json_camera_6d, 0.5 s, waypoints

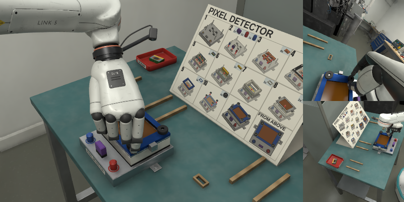R -46 92 748, 3 81 58, 26 56 -79, 9, tips 20 45 176, 22 88 177, 9 64 89, -14 61 79, -31 59 72. Base. Camera 611, -2 -81 -59
{"arm": {"position": [-0.046, 0.092, 0.748], "rotation": [0.966, -0.177, 0.190, 0.258, 0.557, -0.790], "gripper": 0.009, "thumb": [0.020, 0.045, 0.176], "index": [0.022, 0.088, 0.177], "middle": [0.009, 0.064, 0.089], "ring": [-0.014, 0.061, 0.079], "little": [-0.031, 0.059, 0.072]}, "base": [0.000, 0.000, 0.000]}

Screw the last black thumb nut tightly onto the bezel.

{"arm": {"position": [-0.046, 0.094, 0.748], "rotation": [0.964, -0.173, 0.200, 0.263, 0.561, -0.785], "gripper": 0.017, "thumb": [0.021, 0.039, 0.177], "index": [0.022, 0.094, 0.178], "middle": [0.009, 0.064, 0.090], "ring": [-0.015, 0.061, 0.079], "little": [-0.030, 0.059, 0.072]}, "base": [0.000, 0.000, 0.000]}
